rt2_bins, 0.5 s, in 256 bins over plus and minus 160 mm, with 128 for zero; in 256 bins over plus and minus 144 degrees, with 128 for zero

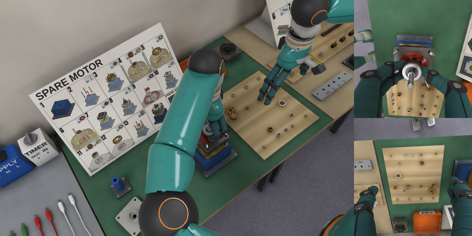R 433 -266 174, 1 0 -100, 24 97 0, 126, tips 0 -75 145, 12 74 147, -12 74 147. L 524 -48 133, -3 2 -100, 97 -25 -3, 27, tips 0 22 145, 12 -22 146, -12 -22 146. Base. Camera 277 262 778, 44 -36 -82, -75 -65 -11

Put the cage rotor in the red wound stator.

0 128 128 128 128 128 128 0 128 128 128 128 128 128 128 128 128 128 128 128 128 128 128 169 128 143 130 128 115 130 128 115 130 128 128 128
